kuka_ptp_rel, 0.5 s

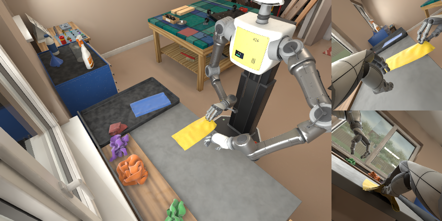R joints -1 13 -68 87 -96 -69 108, 423 28 40, 83 1 -56, 56 1 83, 0, tips 17 40 136, 25 54 136, 7 55 137, -11 51 132. L joints 50 64 -83 86 -28 31 83, 590 218 99, 7 -25 -96, -26 93 -26, 35, tips 14 -25 134, 24 -76 135, 6 -77 135, -11 -77 132. Torso joints 791. Base. Camera 1134 607 1061, -37 -59 -72, -81 59 -7

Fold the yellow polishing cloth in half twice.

R: PTP_REL {A1 0.03, A2 0.00, A3 0.03, A4 -0.09, A5 0.00, A6 0.02, A7 0.09}
L: GRIP(35.0)
